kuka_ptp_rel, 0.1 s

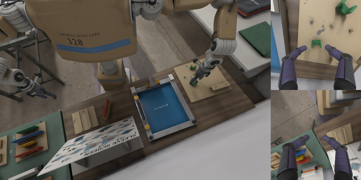R joints 93 54 -98 138 -85 -4 92, 263 -305 162, 0 0 -100, 15 99 0, 37, tips 0 -27 146, 0 26 146. L joints 51 99 -90 106 -51 -4 35, 163 572 65, 0 0 -100, -50 86 0, 53, tips 0 35 146, 0 -35 147. Torso joints 630. Base. Camera 554 224 836, -41 -5 -91, 3 100 -7

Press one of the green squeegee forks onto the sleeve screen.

R: PTP_REL {A1 0.01, A2 0.01, A3 0.00, A4 0.06, A5 0.00, A6 -0.01, A7 0.04}
R: GRIP(36.7)
L: PTP_REL {A1 -0.02, A2 -0.02, A3 -0.05, A4 0.03, A5 0.07, A6 -0.04, A7 0.02}
L: GRIP(53.0)
